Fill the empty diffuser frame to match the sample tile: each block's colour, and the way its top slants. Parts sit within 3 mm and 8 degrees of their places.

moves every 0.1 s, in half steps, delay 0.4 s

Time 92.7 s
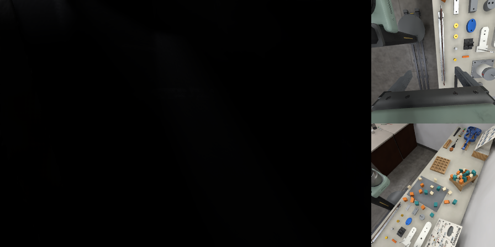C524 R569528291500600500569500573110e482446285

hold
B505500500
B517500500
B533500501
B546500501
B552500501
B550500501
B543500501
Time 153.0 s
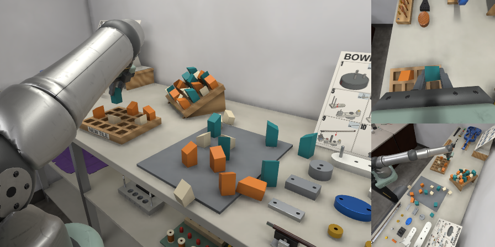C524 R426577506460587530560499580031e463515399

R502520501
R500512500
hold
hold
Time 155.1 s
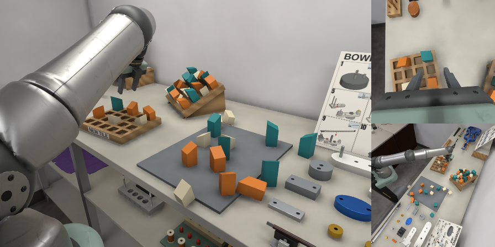C524 R442571499467590526570505571054e472508394

R598500459485524493500
R598504459486524492500
R599504457486524492500
R596504458486524492500e529498483
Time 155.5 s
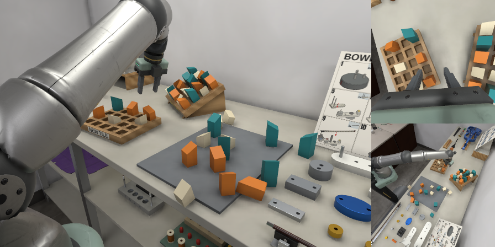C524 R464571489475595520582510557054e480502388

R598506459487524490500
R598508459487524490500
R598510459487524490500
R595514459487524490500
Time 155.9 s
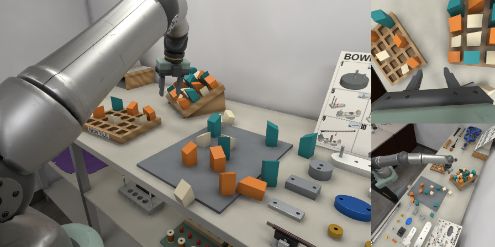C524 R486571480483598513591510539054e486499383

R591516462490522489500
R575518469492518490500
R551516477495514492500
R528514489498508496500
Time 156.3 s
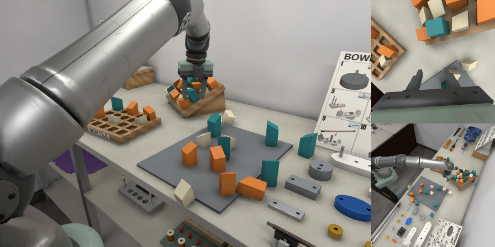C524 R507573471492600506598506521054e491499380

R510506495
R503502499
hold
hold
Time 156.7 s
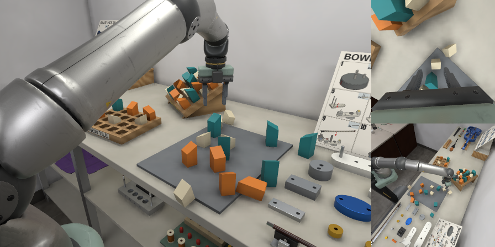C524 R524577464499600501600501506054e495502379

R498520499
R498542499
R500558500498502499500
R500558500
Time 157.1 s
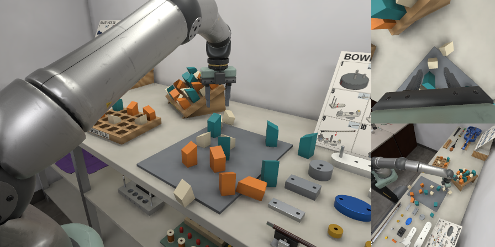C524 R525577463500600500600500505054e495502379

R500548500
R500532500
R500516500
hold
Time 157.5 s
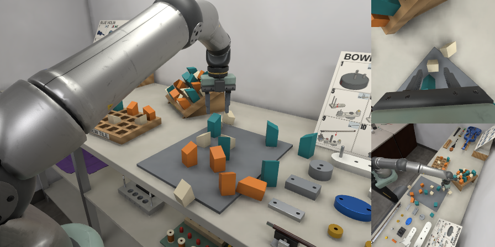C524 R525585463500600500600500504054e496505380

R500500500
hold
R500500500500500500460
R500498500500500500460
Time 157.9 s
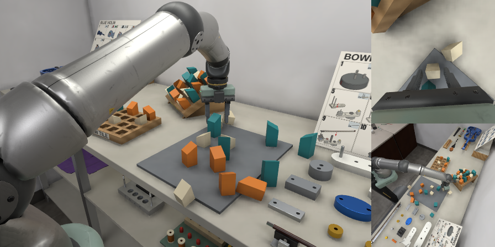C524 R525593463500600499600500504054e496508381

R500500500500500500460
R500500500500500500490
R500496500500498500490
R497476501500496500490e504490493
R493454500500492500500
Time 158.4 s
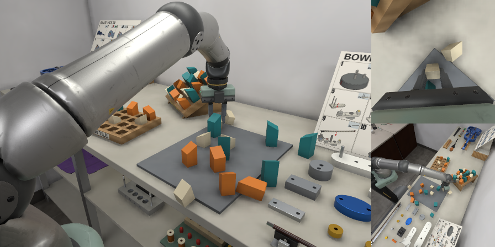C524 R525593463500600500600500504031e496508381

R478434501500484500500
R457424502500478500500
R435428503500474500500
R419442502500472500500
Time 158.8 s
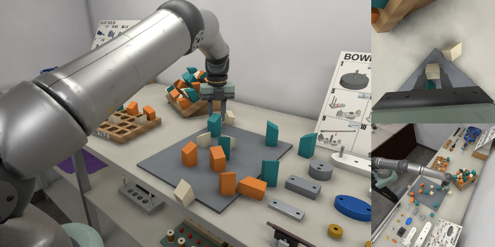C524 R525589463500600500600500506031e497507381

R409456503500474500500
R404466504499474502500
R401476505499472502500e472472497
R399482504500472500500e472476499
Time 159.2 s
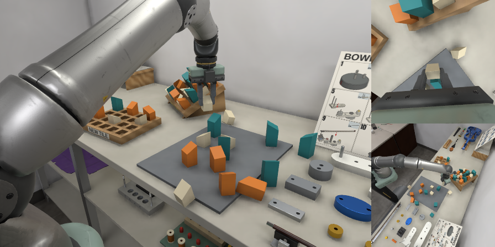C524 R514574463501600500597499524031e493497378

R400488502500474500500
R399492504499474502500
R397498503499474502500
R397500503500474500500
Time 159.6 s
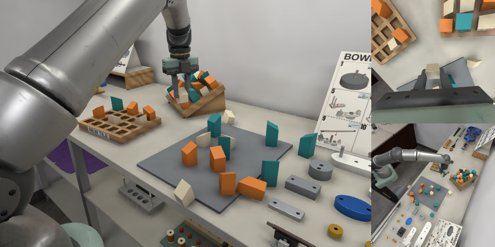C524 R492567464500600500590500544031e486488377

R399504504500472500500
R401510505500472500500
R406514504500474500500e470508519
R412516502500478500500e472512518
